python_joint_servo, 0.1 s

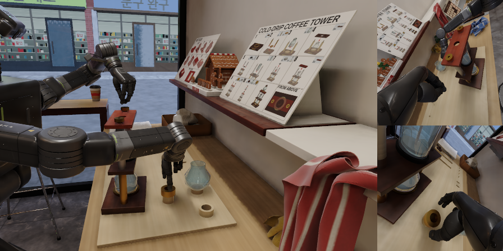R joints 88 9 -87 49 117 -71 -69, 571 26 853, 0 0 -100, -21 98 0, 71, tips 15 4 124, 24 90 125, 7 89 126, -10 40 66, -21 39 59. L joints 135 76 -95 126 106 -75 20, 368 244 1093, 0 0 -100, -82 57 0, 0, tips 15 -51 121, 22 -48 124, 5 -49 124, -10 -43 57, -21 -41 52. Torso joints 236. Base. Camera 642 -770 1281, 0 96 -27, 100 1 2
right.servo_j([1.534, 0.150, -1.518, 0.847, 2.048, -1.234, -1.206])
right.gripper.move(0.071)
right.move_thumb(0.015, 0.004, 0.124)
right.move_index(0.024, 0.090, 0.125)
right.move_middle(0.007, 0.089, 0.126)
right.move_ring(-0.010, 0.040, 0.066)
right.move_little(-0.021, 0.039, 0.059)
left.servo_j([2.360, 1.321, -1.660, 2.204, 1.854, -1.316, 0.345])
left.gripper.move(0.000)
left.move_thumb(0.015, -0.051, 0.121)
left.move_index(0.022, -0.048, 0.124)
left.move_middle(0.005, -0.049, 0.124)
left.move_ring(-0.010, -0.043, 0.057)
left.move_little(-0.021, -0.041, 0.052)
torso.move(0.236)
base.move(0.000, 0.000, 0.000)

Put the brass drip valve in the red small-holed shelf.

right.servo_j([1.532, 0.149, -1.532, 0.842, 2.059, -1.225, -1.215])
right.move_middle(0.006, 0.089, 0.125)
right.move_little(-0.021, 0.039, 0.060)
left.move_thumb(0.020, -0.076, 0.106)
left.move_index(0.019, -0.034, 0.117)
left.move_middle(0.004, -0.034, 0.115)
left.move_ring(-0.010, -0.043, 0.056)
